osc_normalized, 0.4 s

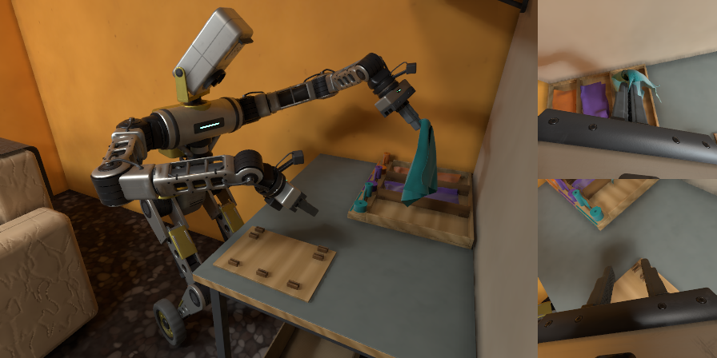R 547 -24 898, 21 71 -67, 96 -28 0, 42. L 643 329 1054, 69 22 -69, -1 -95 -32, 2. Base. Camera 992 -586 1321, -65 63 -44, 70 72 -1

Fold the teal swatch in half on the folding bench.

[0.000, 0.000, 0.000, 0.000, 0.000, 0.000, 0.24, -0.009, 0.001, 0.326, 0.270, -0.145, -0.166, 1.00, 0.000, 0.000, 0.000]
